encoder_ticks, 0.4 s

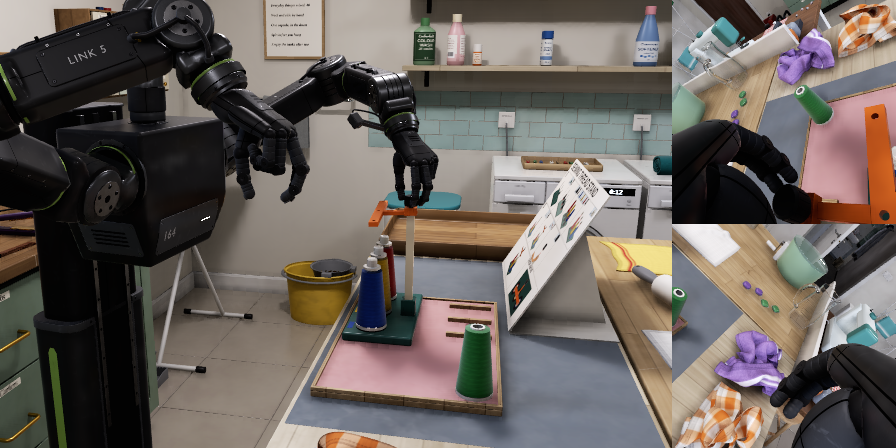R joints 163 72 -129 116 97 -81 34, 438 -323 346, 1 -8 -100, 100 9 0, 34, tips 13 16 104, 20 63 106, 5 63 105, -8 34 55, -18 33 50. L joints 133 51 -120 112 107 -50 14, 494 140 250, -1 2 -100, -73 68 2, 34, tips 14 -16 104, 20 -62 105, 5 -64 105, -8 -34 51, -18 -33 46. Torso joints 706. Base. Camera 766 -1007 500, -33 91 -25, 94 34 0
3899,2863,579,3369,3150,1127,2429,34,13,16,104,20,63,106,5,63,105,-8,34,55,-18,33,50,3556,2623,685,3325,3268,1475,2207,34,14,-16,104,20,-62,105,5,-64,105,-8,-34,51,-18,-33,46,706,0,0,2048

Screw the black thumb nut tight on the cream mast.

3899,2863,579,3368,3150,1127,2428,34,13,16,104,20,62,105,6,63,105,-8,34,55,-18,33,50,3664,2439,601,3387,3048,1266,3097,36,12,-15,104,20,-63,105,5,-64,105,-8,-33,54,-18,-33,49,706,0,0,2048
